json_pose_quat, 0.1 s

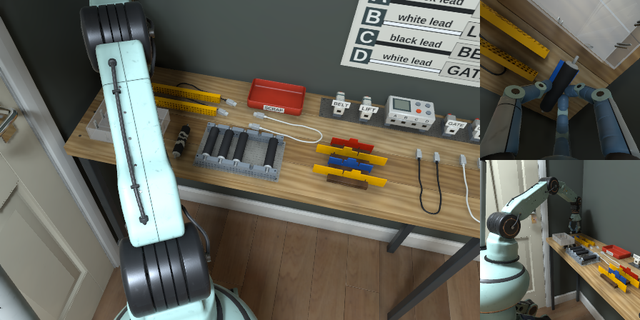R 611 112 863, 0 -1 -100, 25 97 -1, 18, tips 0 -23 147, 10 11 142, -8 11 143. Base. Camera -276 -68 1612, 60 -10 -80, -12 -99 3
{"arm": {"position": [0.611, 0.112, 0.863], "rotation": [0.001, -0.127, -0.992, 0.004], "gripper": 0.018, "thumb": [0.000, -0.023, 0.147], "index": [0.010, 0.011, 0.142], "middle": [-0.008, 0.011, 0.143]}, "base": [0.000, 0.000, 0.000]}

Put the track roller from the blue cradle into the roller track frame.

{"arm": {"position": [0.584, 0.080, 0.886], "rotation": [0.003, -0.126, -0.992, 0.004], "gripper": 0.003, "thumb": [0.000, -0.008, 0.141], "index": [0.007, 0.004, 0.139], "middle": [-0.004, 0.002, 0.139]}}
